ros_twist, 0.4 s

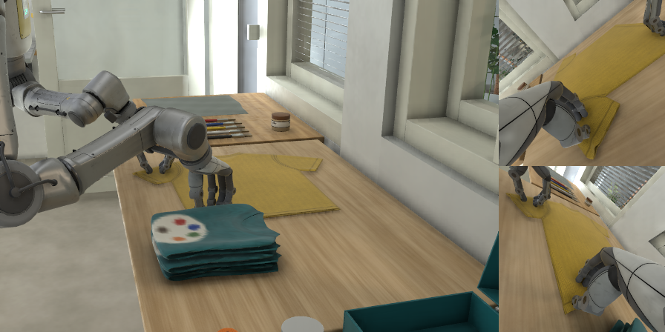R 459 -153 17, 1 1 -100, 71 70 1, 25, tips 15 28 134, 25 69 135, 6 69 135, -11 68 131. L 386 144 15, 1 0 -100, -100 1 -1, 16, tips 16 -36 132, 24 -67 134, 6 -69 134, -11 -70 131. Base. Camera 210 -1319 532, 26 91 -33, 96 -27 1

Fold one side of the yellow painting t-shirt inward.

right_twist: {linear: {x: 0.001, y: 0.001, z: -0.002}, angular: {x: 0.01, y: 0.01, z: 0.00}}
right_gripper: {position: 0.001}
right_thumb: {thumb_x: 0.001, thumb_y: 0.008, thumb_z: 0.001}
right_index: {index_x: 0.000, index_y: 0.002, index_z: -0.001}
right_middle: {middle_x: 0.000, middle_y: 0.002, middle_z: -0.001}
right_ring: {ring_x: 0.000, ring_y: -0.013, ring_z: 0.000}
left_twist: {linear: {x: 0.001, y: 0.000, z: -0.001}, angular: {x: 0.00, y: 0.00, z: 0.00}}
left_gripper: {position: 0.000}
left_thumb: {thumb_x: 0.011, thumb_y: -0.085, thumb_z: -0.026}
left_index: {index_x: -0.005, index_y: 0.050, index_z: -0.014}
left_middle: {middle_x: 0.000, middle_y: 0.020, middle_z: -0.010}
left_ring: {ring_x: 0.000, ring_y: 0.007, ring_z: 0.000}
cmd_vel: {linear: {x: 0.000, y: 0.000}, angular: {z: 0.000}}
